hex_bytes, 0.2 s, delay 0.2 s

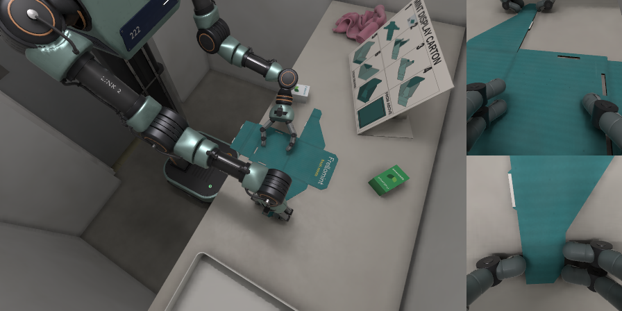R 47 795 188, 0 100 0, 87 0 -49, 31, tips 0 -25 130, 12 24 131, -12 23 130. L 84 774 424, -21 55 -81, -94 11 32, 76, tips 0 48 146, 12 -46 147, -12 -46 147. Base. Camera 796, -9 89 45, 100 10 0

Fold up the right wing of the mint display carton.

8048097837FC72E7E7DF08008008008008008008008008007FF7FC8038008008006608007F4809800800800800800800800800800
